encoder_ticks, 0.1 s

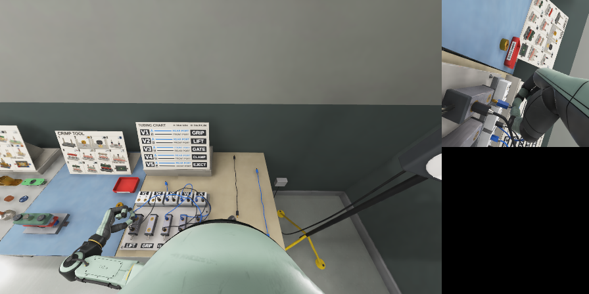R joints -83 22 64 -71 -93 20, 365 440 104, 58 -71 -41, 78 63 0, 0, tips 23 46 130, 26 62 132, 8 55 75, -13 52 67. Torso joints 705. Base. Head 0 49. Camera 108 0 903, 66 0 -75, 0 -100 0
1102,2295,2781,1242,991,2279,0,23,46,130,26,62,132,8,55,75,-13,52,67,705,0,0,2048,2049,2603

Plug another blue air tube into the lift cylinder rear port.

1104,2295,2768,1244,998,2291,0,24,58,123,27,50,124,8,55,75,-13,52,67,705,0,0,2048,2050,2603
